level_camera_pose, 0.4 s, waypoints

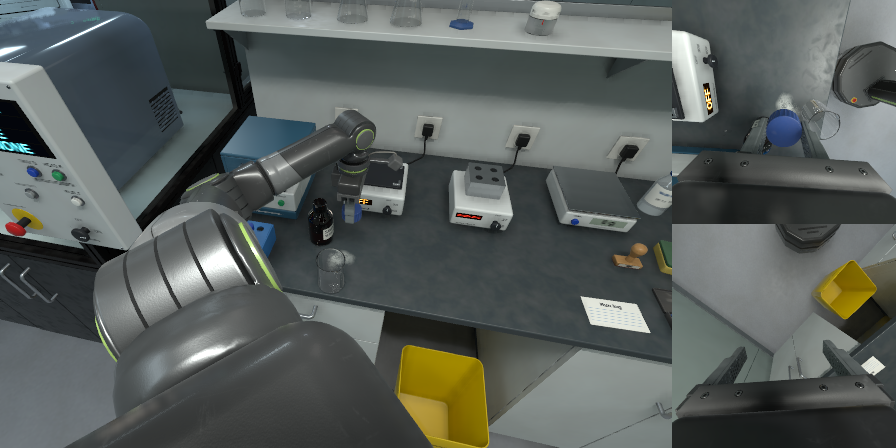R 619 519 39, 0 100 0, -54 0 84, 110. L 36 561 585, 1 100 -1, -22 -1 -98, 45. Camera 738, 0 72 69, 100 0 0
R655630260500600500446500584110 L509640396501600499478499402045

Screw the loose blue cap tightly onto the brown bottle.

L488638405501600499530499405036
